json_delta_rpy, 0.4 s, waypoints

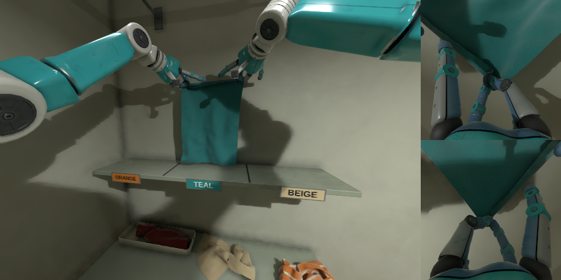R 705 -109 1490, 95 15 -27, 26 4 96, 0, tips 0 -4 121, 75 0 122, 0 4 120, -75 0 122. L 739 94 1475, 83 -50 -26, -22 13 -97, 0, tips 0 2 123, 83 0 119, 0 -5 127, -75 0 122. Base. Head 0 8. Camera 169 0 1332, 99 0 -14, 0 -100 0

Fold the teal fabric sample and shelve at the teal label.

{"right": {"position": {"x": -12.9, "y": -9.9, "z": -17.0}, "rotation": {"roll": 0.0, "pitch": -0.2, "yaw": 0.5}, "thumb": {"thumb_x": 0.0, "thumb_y": 23.7, "thumb_z": -20.0}, "index": {"index_x": -0.1, "index_y": 0.0, "index_z": 0.1}, "middle": {"middle_x": 0.0, "middle_y": -31.5, "middle_z": -31.0}, "ring": {"ring_x": 0.1, "ring_y": 0.0, "ring_z": 0.1}}, "left": {"position": {"x": -5.9, "y": -8.4, "z": -15.7}, "rotation": {"roll": -0.1, "pitch": 0.4, "yaw": -0.2}, "thumb": {"thumb_x": 0.0, "thumb_y": -29.7, "thumb_z": -26.0}, "index": {"index_x": 1.8, "index_y": 0.0, "index_z": -1.5}, "middle": {"middle_x": 0.0, "middle_y": 46.2, "middle_z": -44.8}, "ring": {"ring_x": 0.1, "ring_y": 0.0, "ring_z": 0.1}}, "base": {"forward": 0.7, "left": 0.0, "turn_left": 0.0}, "head": {"pan": 0.0, "tilt": 0.1}}
